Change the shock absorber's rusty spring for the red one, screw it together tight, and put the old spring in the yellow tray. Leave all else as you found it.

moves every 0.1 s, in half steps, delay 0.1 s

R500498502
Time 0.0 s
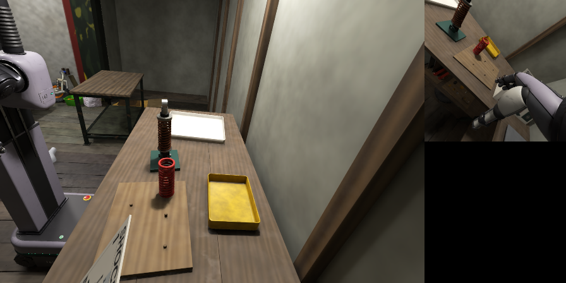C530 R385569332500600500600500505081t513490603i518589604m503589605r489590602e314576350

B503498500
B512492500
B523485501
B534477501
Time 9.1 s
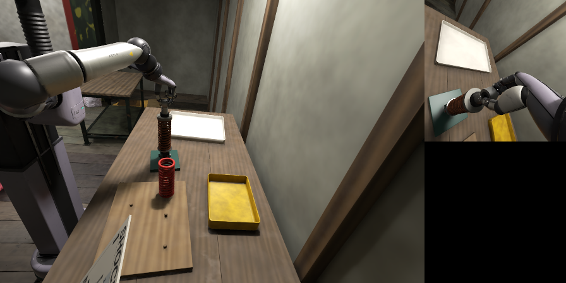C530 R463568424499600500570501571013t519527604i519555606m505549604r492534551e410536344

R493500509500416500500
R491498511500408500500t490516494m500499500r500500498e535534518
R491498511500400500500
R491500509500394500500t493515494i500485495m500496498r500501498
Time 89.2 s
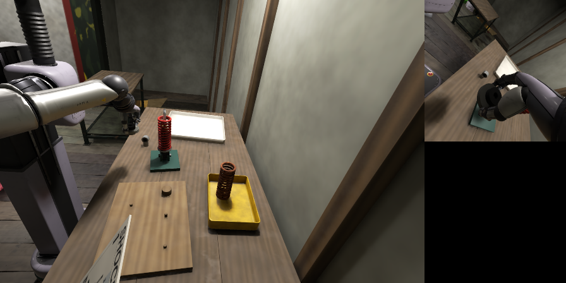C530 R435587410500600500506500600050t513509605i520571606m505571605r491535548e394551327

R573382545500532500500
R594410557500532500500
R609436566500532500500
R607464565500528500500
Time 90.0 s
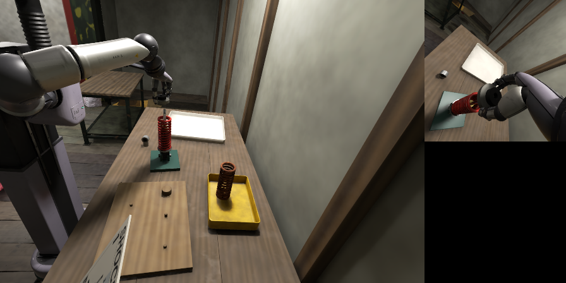C530 R461564424498600499535501594050t513509605i520571606m505571605r491536547e410534345

hold
hold
hold
hold
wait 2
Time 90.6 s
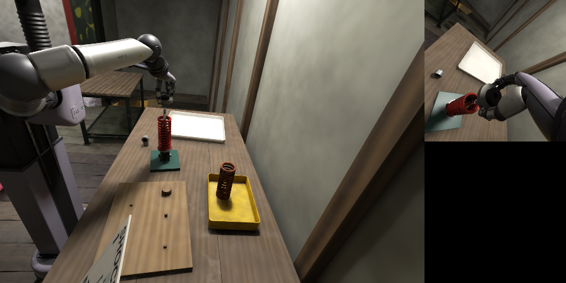C530 R463564425499600500536501593050t513509605i520571606m505571605r491536547e411534346

hold
R496516502
R496534500
R496546500
R496548502
R498552504
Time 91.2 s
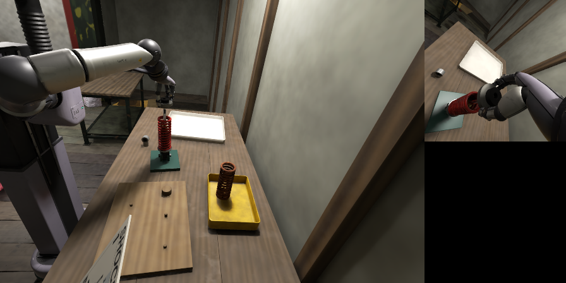C530 R462568425499600500536501593050t513509605i520571606m505571605r491536547e411535345

R498556504
R500556504
R498550502
R498534502
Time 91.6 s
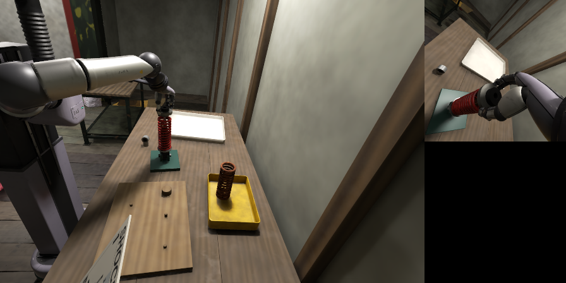C530 R462577425499600499536501593050t513509605i520571606m505571605r491536547e411537344

hold
hold
hold
hold
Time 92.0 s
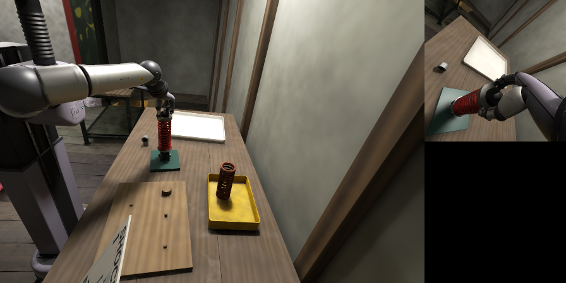C530 R462581425499600500536500593050t513509605i520571606m505571605r491536547e411539344

Rt500514499i499493500m500493499
R500498502t500501500i500499500m500499500
R500496502t500498500i500501500m500501500
R500492502t500498500i500503500m500503500
R498484500t500497500i500504500m500504500
R498472500t500492500i500508500m500508500r500499502
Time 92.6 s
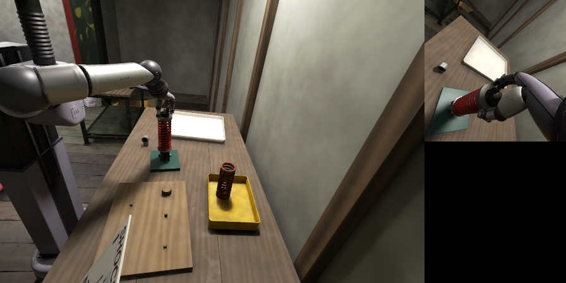C530 R462581425499600500536501593055t513505605i520573606m505573605r491536547e411539344

R498448502t500491500i500507500r500499504e498490504
R496426506t500494500r500499504
R481416521500494500500t500499500r500499505
R463420541500486500500r500499504
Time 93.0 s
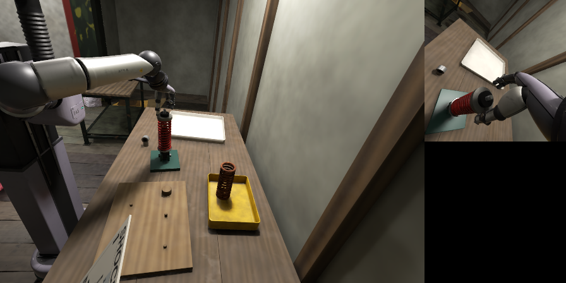C530 R462573425499600500536501593071t513497605i520581606m505580605r491534551e411537344

R436444565500476500500r500500503
R418472582500470500500r500500502
R405500595500466500500e521484537
R403520599500464500500
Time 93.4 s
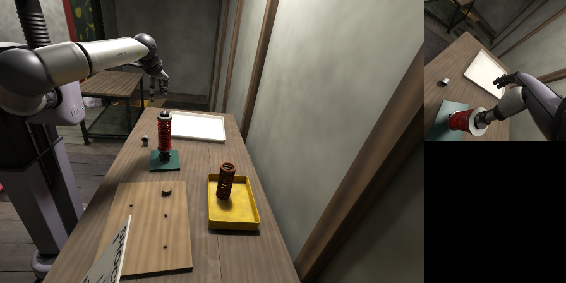C530 R453565435500600500525501597070t513498605i520581606m505581605r491534555e412532348

R410550593500466500500
R419578580500470502500
R436604561500476502500
R451618544500482502500
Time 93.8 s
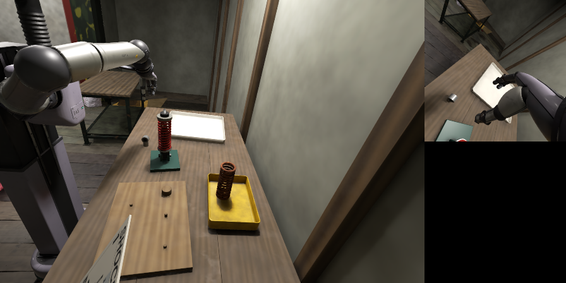C530 R440573449500600499507501600070t513498605i520581606m505581605r491534555e416531355

R466628529502488500500e531534518
R477634518502492500500
R485638511
R486638507
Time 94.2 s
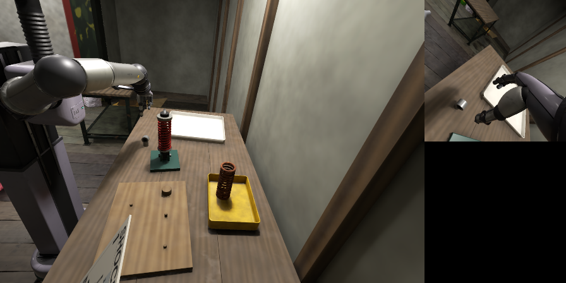C530 R435593453499600499500501600070t513498605i520581606m505581605r491534555e421535359

R490622505500498500500e528536522
R492600505
R496564502
hold
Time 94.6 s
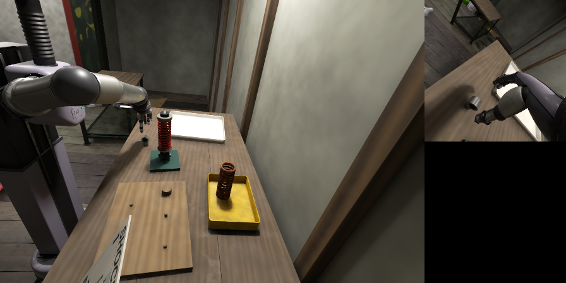C530 R433611454499600500499500600070t513498605i520581606m505581605r491534555e425540362

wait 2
R498500502
hold
R500504502t500503500i500497500m500496500
R500522500t500511500i500490500m500489500
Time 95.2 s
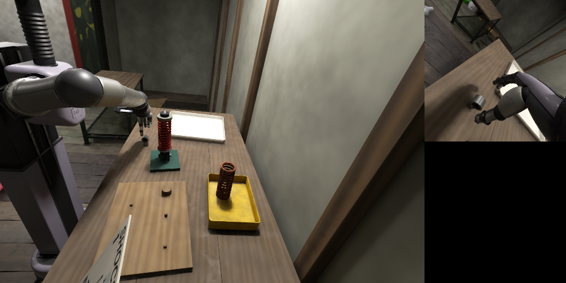C530 R433614454499600500499500600070t513498605i520581606m505581605r491534555e426542363

R502544498i500490500
R502560498t500502500i499500500m500499500
R500560500t500511499i499496500m500495499r500500498
R500544502t500499500i500501500m500499500r501500500
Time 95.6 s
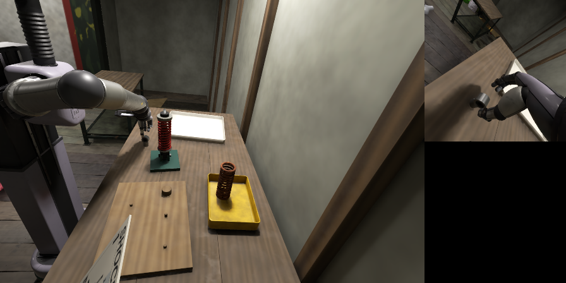C530 R434619454499600500499500600052t513507605i520572606m505571605r491534555e428543364

Rt500509499i500495499m500493499r500500499
R498510502t500498499i501500499m501500500r500500501
Rt500505500i500499500m500498500
Rt500496500m500502500
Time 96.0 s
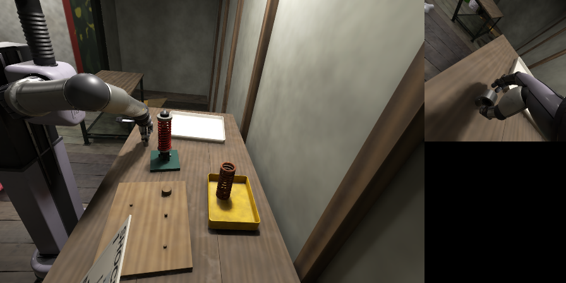C530 R434625454499600500499500600043t513513604i520570605m505567605r492534554e429545366

Ri500499500
Rt500503500i500496500m500496500e502506496
R500500500t500512500i500488500m500489500
R500502500i500488500m500488500
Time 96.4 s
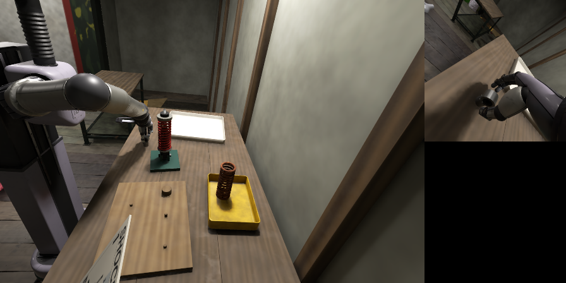C530 R434625454499600500499500600046t513511604i520569605m505568605r492534555e429545366

R500504500t500511500i500487500m500488500
Rt500508500i500491500
Rt500505499i500497499m500498499
R498498502t501512496i499494498m500495498r500500498
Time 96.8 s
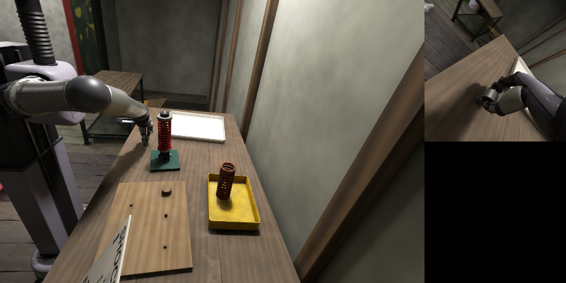C530 R434626453499600500499500600017t513524605i520554606m505554605r492534555e429546366

R498494500t502516494i499492497m500493497
R498484500t501510496i499493498m500494498r500500497
R498458502t501509497i499493498m500494498
R496426502r500500498
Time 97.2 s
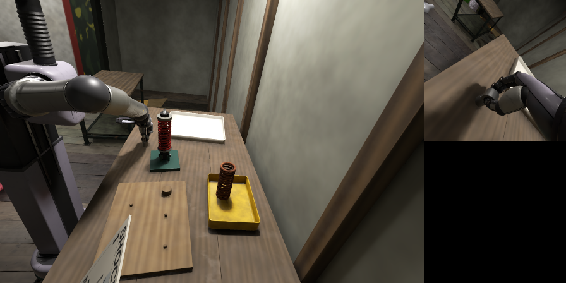C530 R434625453499600499499501600011t513529603i520553605m505553604r492534553e429546366

R498396502r500500498e474466472
R500376500t501512497i499492498m499493498r500500498
R500362502t501514495i499491497m499493497r500500498
R500354502t501516494m499492496r500501498
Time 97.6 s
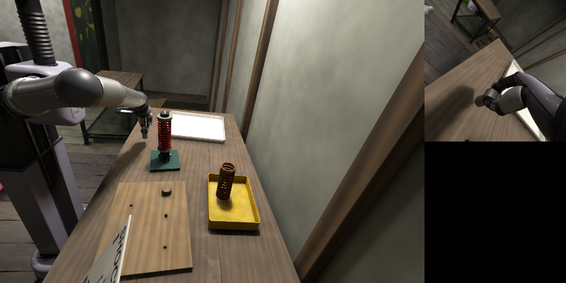C530 R434612453499600500500500600011t513528603i520552605m505552605r492534551e426541362

R500352502i499491497m500492496r500501498e472464480
R502354500t501517494i499490497m500491496r500501498
R505354492
R513356483
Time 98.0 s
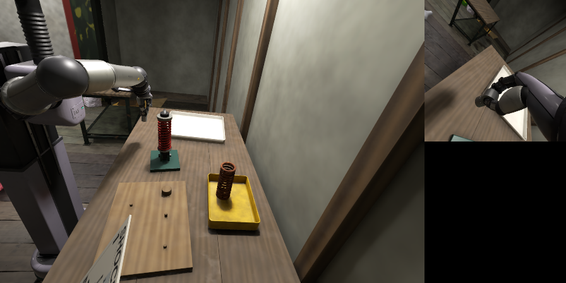C530 R434590453500600500499500600011t513529603i520552605m505552604r492535548e421535359

R522360472
R535370461r500501499e481484485
R552392446
R569418431
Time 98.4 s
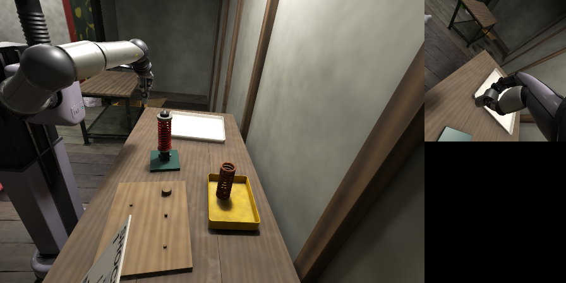C530 R438568450500600500499500600010t512529603i520552605m505552605r492535547e417530357

R586450418
R596474411
R596492411
R588504417
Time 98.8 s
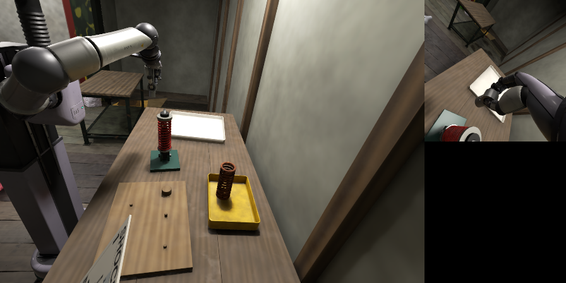C530 R450558438499600500499500600010t512529603i520551605m505552605r492536547e416532353

R564520439
R537532461e505528488
R517530483
hold
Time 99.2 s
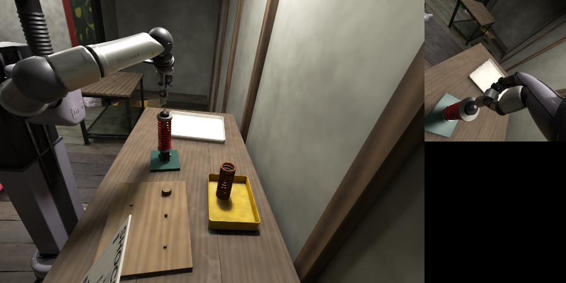C530 R461560427499600500499500600010t512529603i520551605m505552605r492536547e416536351

hold
hold
hold
R498502504
R500504506
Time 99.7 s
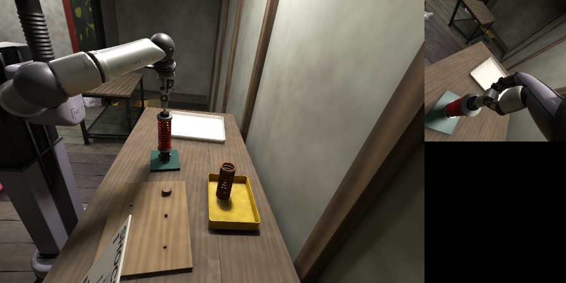C530 R462563426499600500499500600010t512529603i520551605m505552605r492536547e417538350

R500510506t503516494m500490496
R500514506
R498520504
R498522504
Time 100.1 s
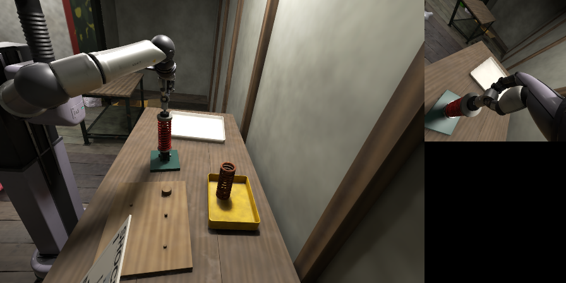C530 R463564426499600500499500600010t513529604i521551605m506552605r492536547e417538350

R498518504
hold
hold
hold
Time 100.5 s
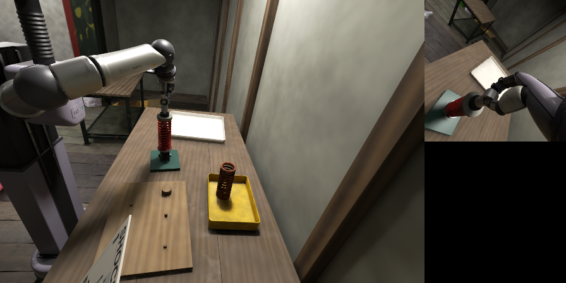C530 R463566426500600500499500600010t513528604i520551605m506551605r492536547e417539350

R500508502500506500500
R500508500500512500500
R500508498500524500500
R500506500500538500500
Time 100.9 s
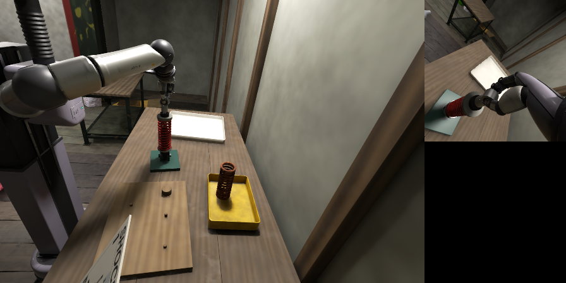C530 R463567426500600500502500600010t513527604i520550605m506550604r492536547e417539349

R500506500498566500500
R500506500498594500500e458468475
R500506502498614502500
R500506502500624500500
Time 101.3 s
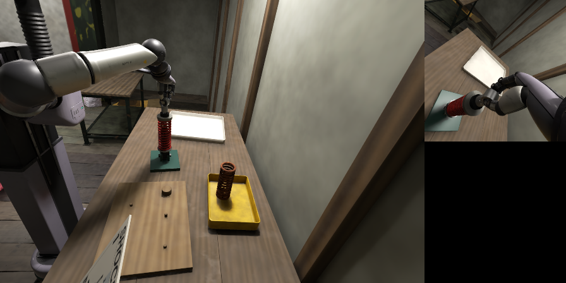C530 R463567425500600499531501595010t513527604i520550605m506550604r492536547e412536346

R498506502502628500500e459428519
R498506502502630500500
R498504502500632500500e478418562
R498504504500634498500
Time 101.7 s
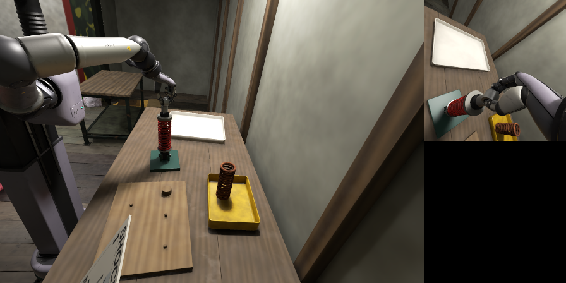C530 R463567425499600500583501556010t512528603i520550605m506551604r492536547e406525348

R498504504498634498500t505518494
R498504504498634498500e500432612
R498504504498634498500
R498504504498632498500
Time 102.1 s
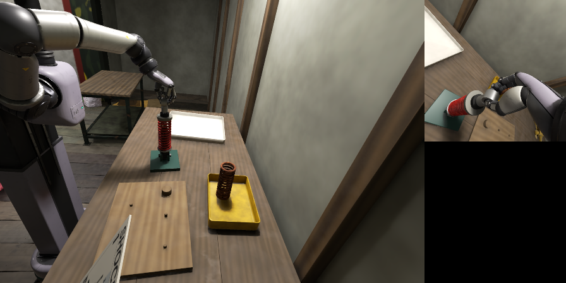C530 R462567425498600501599502488010t511528603i520550605m506551604r492536547e404513362

R498504504498632498500e517476623
R498504504498626498500
R498504506498594498500
Rt506517493i498492497m499490495
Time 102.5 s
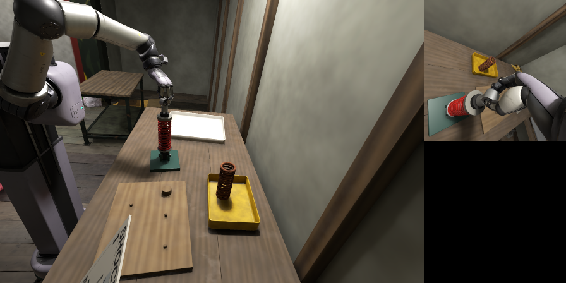C530 R462567425500600501568501427010t512529604i520550605m506551604r492536547e406508380

hold
hold
hold
hold
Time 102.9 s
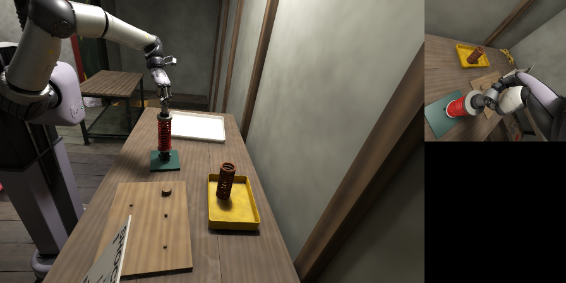C530 R462567425501600500550500413010t513529603i520551605m506552604r492536547e407508386

R500502506500496502500t503512496i499492497m499492497
R500500506500492502500t501504499i500497499m499497499
R500500506500488500500t500499500i500501500m500501500
R500500506500482500500t500498500i500502500m500502500
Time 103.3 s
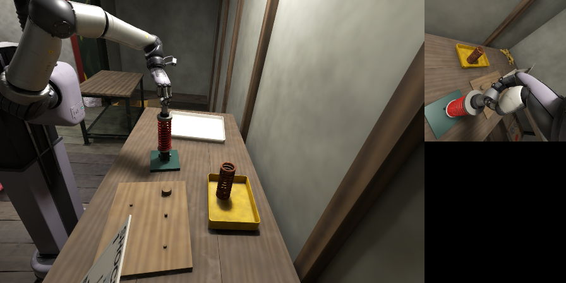C530 R462567425500600500551500414010t513529603i520552605m506552604r492536547e407508386

R500500504500460500500t500497500i500503500m501503500e495502462
R500500504502432500500t500496500i500504500m501504500
R500498502502400500500t500485501i500513500m500512500r500499504
R498498502500378500500t500483501i500517500m499514501e486524383
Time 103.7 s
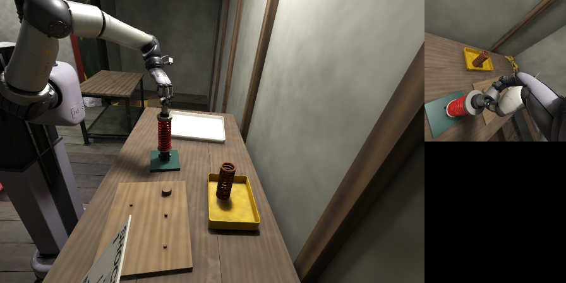C530 R462567426500600500565500424018t513526603i520557605m506555604r492536547e406508381

R496496502500362500500t500487501r500499504
R496498502500356500500i500505499r500499505
R498498502500352498500i500499500e501578372
R498500502500352498500t500499500m500501500r500499504
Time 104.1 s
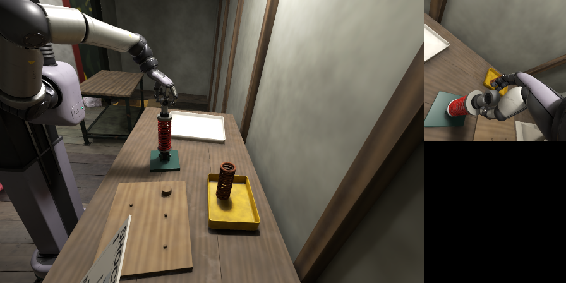C530 R462567426498600501599502483048t513510605i520572605m505569605r492534552e404512363

R500500500502352498500
R502498500502352498500i500499500e527596434
R502498500502352498500
R502498502502350498500
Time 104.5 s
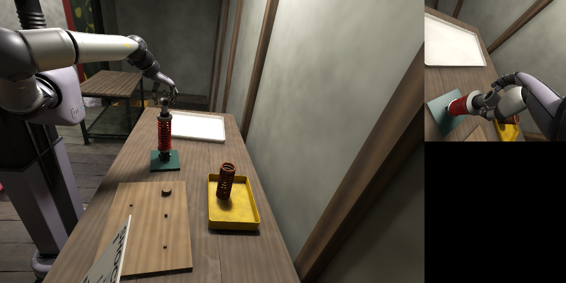C530 R462567426498600499581502559048t513509605i520570605m505570605r492534555e406526348

R502498502504350500500
R500498502504350500500e571558543
R500498504504348500500
R498500504504356500500
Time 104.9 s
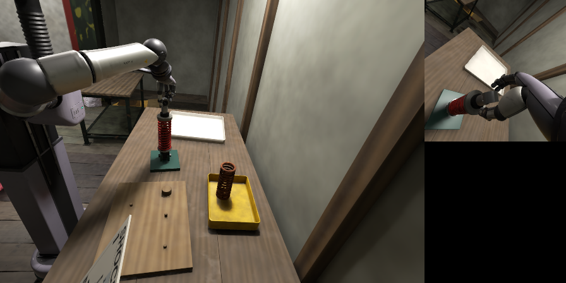C530 R463567425499600498514502599048t513509605i520570605m505570605r492534556e415537348

R498500504504392500500
hold
R496498502502472500500
hold
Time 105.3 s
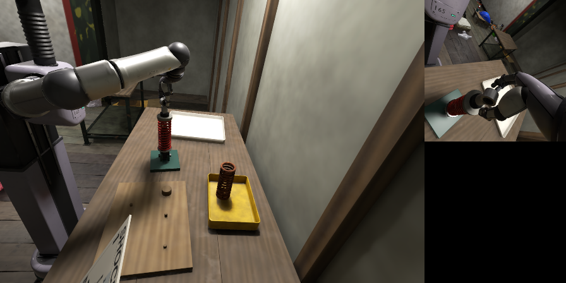C530 R463567426500600499453500588048t513509605i520570605m505570605r492534556e424541359

hold
hold
R498498502500506500500t500504500i500496500m500496500
R498498502500510500500t500512500i500488500m500488500
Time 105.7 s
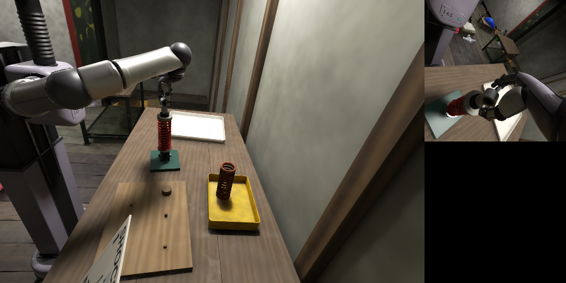C530 R463567426500600500449500586048t513509605i520570605m505570605r492534556e424541359

R496496500500514500500t500512500i500488500m500488500
R496496500500516500500t500511500i500488500m500488500
R496498500500518500500t500511500i500489500m500490500
R498498502500526500500t500506500i500495500m500495500
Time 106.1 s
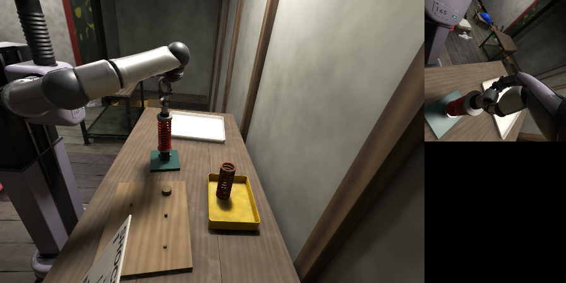C530 R463567426499600500455500589021t513522605i520556605m505556606r492534556e423541358

R498498500498550500500i500496500m500495500
R498498500498576500500t501504498i499498499m500496498e462490451
R498498500498604500500t502512496i499494498m499492497r500500498
R498498500500624498500t502519492i498491496m499489494
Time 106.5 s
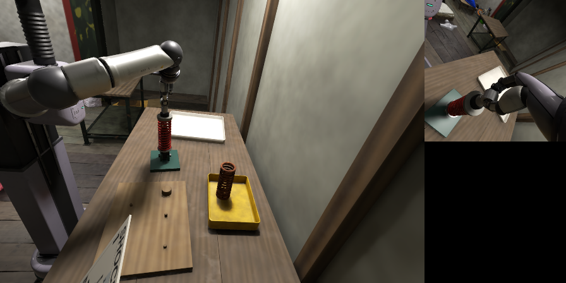C530 R463567425499600499482501598014t512525604i520551605m506553606r492534555e420539354

R498498500502636498500t503519493i498490496m499489495r500500497e432458453
R498498500502642498500i498489496m499489495
R498496502504642498500t502517494r500500498e443434494
R498496502502644498500r500500498
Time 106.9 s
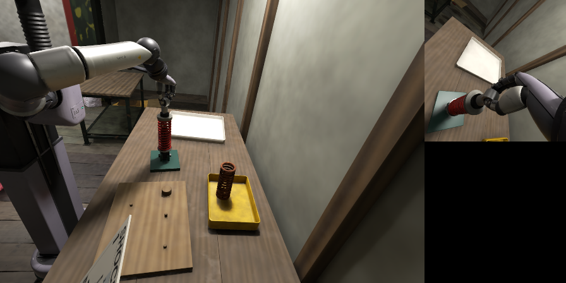C530 R463567425499600498551502586011t513528603i519551605m505552605r492534552e411534346

R498496502502644498500r500500498e465414547
R498496502502644496500
R498496502500646496500r500500498
R498496502500646496500e492418615
